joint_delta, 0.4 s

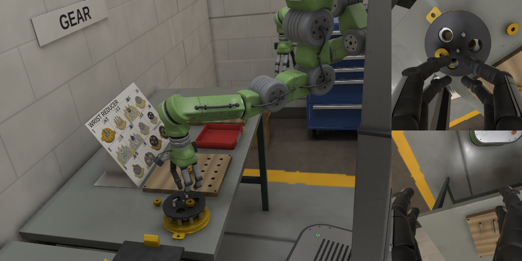R joints 31 -36 89 65 106 164 -15, 376 -371 144, 0 0 -100, 0 100 0, 126, tips 18 -74 147, 18 74 147, -18 74 147, -18 -74 147. L joints 57 -7 82 28 134 129 -129, 330 582 100, 1 0 -100, 90 -43 1, 16, tips 18 16 147, 18 -16 147, -18 -16 147, -18 16 147. Torso joints 777. Base. Camera -292 1336 761, 54 -72 -44, -83 -54 -14

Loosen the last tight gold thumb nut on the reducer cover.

R500501499500500500500500 L536538481455527454311499t500500501i500500500m500500500r500500500 B500500500
